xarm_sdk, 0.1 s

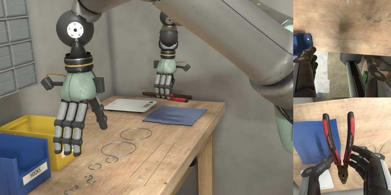R 591 -448 1016, 7 4 -100, 3 100 4, 39, tips 0 -30 144, 23 32 146, 0 27 146, -23 24 146. L 518 260 1116, 0 0 -100, 0 -100 0, 126, tips 0 76 145, 23 -74 147, 0 -74 147, -23 -74 147. Camera 80 913 1412, 39 -88 -27, -92 -39 -6
right.set_servo_cartesian([590.6, -448.3, 1015.5, 177.5, 3.7, 178.1])
right.set_gripper_position(260)
right.move_thumb(0.0, -29.5, 144.4)
right.move_index(23.0, 32.2, 146.2)
right.move_middle(0.0, 26.8, 146.4)
right.move_ring(-23.0, 24.2, 146.5)
left.set_servo_cartesian([518.1, 259.5, 1116.4, -179.9, 0.1, 0.0])
left.set_gripper_position(850)
left.move_thumb(0.0, 75.7, 144.9)
left.move_index(23.0, -74.1, 146.5)
left.move_middle(0.0, -74.1, 146.5)
left.move_ring(-23.0, -74.1, 146.5)

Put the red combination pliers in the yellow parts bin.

right.set_servo_cartesian([605.3, -397.0, 1026.6, 176.2, 6.5, 178.4])
right.set_gripper_position(161)
right.move_thumb(0.0, -0.2, 133.0)
right.move_index(23.0, 18.3, 143.4)
right.move_middle(0.0, 9.9, 141.4)
right.move_ring(-23.0, 7.9, 141.6)
left.set_servo_cartesian([518.4, 259.6, 1116.2, -179.9, 0.1, 0.0])
